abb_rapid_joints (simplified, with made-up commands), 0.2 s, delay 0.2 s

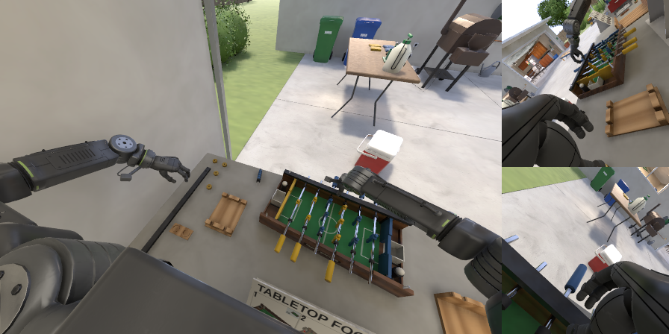R joints 67 34 -91 81 36 -61 72, 619 -169 103, -2 -5 -100, 99 -14 -1, 27, tips 12 19 105, 20 59 105, 4 58 105, -8 35 47, -19 35 43. L joints 104 97 -127 98 137 -52 -86, 384 417 181, 9 -15 -98, -47 86 -18, 35, tips 13 -16 104, 20 -63 106, 5 -63 105, -8 -33 56, -18 -33 50. Torso joints 793. Base. Camera 127 31 681, 62 24 -75, 36 -93 0
T_ROB_R: MoveAbsJ [67.5,33.6,-90.6,81.0,36.2,-60.8,71.8], v10, fine, tool0;
T_ROB_R: g_MoveTo 27.2;
T_ROB_R: Set_thumb [12.5,19.0,104.6];
T_ROB_R: Set_index [20.2,59.0,105.3];
T_ROB_R: Set_middle [4.5,58.5,105.1];
T_ROB_R: Set_ring [-8.2,34.9,47.3];
T_ROB_R: Set_little [-18.7,35.3,43.1];
T_ROB_L: MoveAbsJ [104.4,96.8,-127.2,98.4,136.9,-51.6,-86.4], v10, fine, tool0;
T_ROB_L: g_MoveTo 34.9;
T_ROB_L: Set_thumb [12.6,-15.6,104.5];
T_ROB_L: Set_index [20.1,-63.0,105.6];
T_ROB_L: Set_middle [5.1,-63.2,105.1];
T_ROB_L: Set_ring [-7.9,-33.5,55.6];
T_ROB_L: Set_little [-17.6,-33.2,49.6];
Set_torso [792.7];
Set_base [0.0,0.0,0.0];

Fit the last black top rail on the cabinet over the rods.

T_ROB_R: MoveAbsJ [71.9,53.0,-89.1,106.6,34.8,-60.9,70.4], v600, fine, tool0;
T_ROB_R: g_MoveTo 37.4;
T_ROB_R: Set_thumb [12.5,13.7,104.6];
T_ROB_R: Set_index [20.2,64.2,105.3];
T_ROB_R: Set_middle [4.9,64.0,105.0];
T_ROB_R: Set_ring [-8.2,33.9,53.0];
T_ROB_R: Set_little [-17.9,33.0,47.5];
T_ROB_L: MoveAbsJ [91.8,85.5,-127.6,84.7,137.4,-62.9,-114.6], v300, fine, tool0;
T_ROB_L: g_MoveTo 34.8;
T_ROB_L: Set_thumb [12.7,-16.2,104.5];
T_ROB_L: Set_index [20.1,-62.6,105.6];
T_ROB_L: Set_little [-17.4,-33.2,49.7];
